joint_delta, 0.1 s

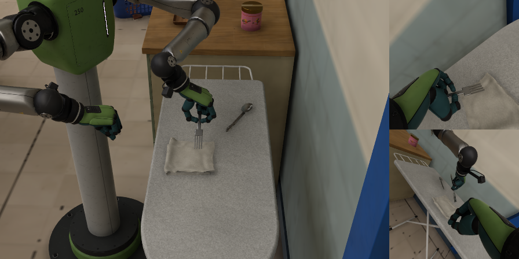R joints 21 94 -31 126 118 -35 -39, 411 -273 1041, 13 21 -97, 55 80 25, 0, tips 10 47 123, 21 47 124, 6 44 68, -10 41 61, -22 40 55. L joints 83 7 -91 90 48 -102 111, 556 -38 989, 1 0 -100, -86 -51 0, 0, tips 18 -34 106, 19 -55 108, 7 -44 65, -10 -41 58, -21 -41 52. Camera 1206 -1059 1924, -43 65 -62, 84 54 -1

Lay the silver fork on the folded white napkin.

R500500500500501501499500t502500500i499500500m500500500r500500500l500500500 L492445495415488529482499t501496498i501504498m500500500r500500500l501501500
